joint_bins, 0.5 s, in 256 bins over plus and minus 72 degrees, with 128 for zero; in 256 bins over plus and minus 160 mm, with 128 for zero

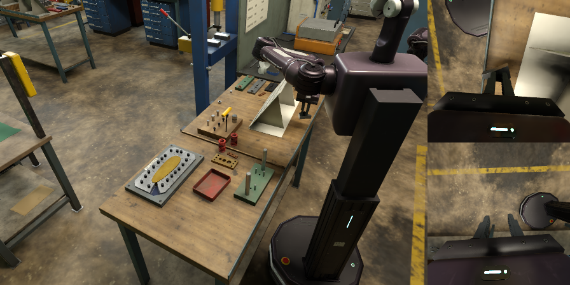R joints 134 57 -141 105 -83 13 60, 439 -393 1074, -7 -18 -98, -93 38 0, 40. L joints 95 35 -112 113 -71 -3 146, 407 122 954, 0 0 -100, 34 94 0, 12. Torso joints 817. Base. Camera -940 505 1826, 77 7 -63, 7 -100 -2

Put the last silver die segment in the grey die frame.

127 127 128 126 129 128 127 92 128 127 128 127 128 129 127 0 128 28 180 128
